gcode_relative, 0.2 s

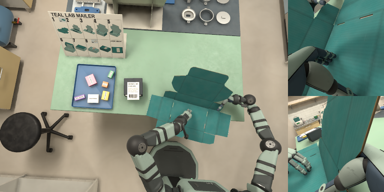R 574 -112 933, -56 75 -37, 80 60 0, 81, tips 12 -11 103, 19 86 105, 3 89 105, -11 90 102. L 471 55 876, -3 -1 -100, -70 71 2, 81, tips 13 11 103, 18 -89 104, 1 -92 105, -11 -90 102. Base. Camera 404 333 1964, 18 0 -98, 6 -100 1

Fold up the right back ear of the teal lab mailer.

T1 G91 G1 X14.5 Y3.8 Z7.7 A3.8 B14.2 C-7.2 S80.6
T1 M100 (index) -1.0 2.4 -0.5
T2 M100 (middle) 1.2 -0.6 -0.3
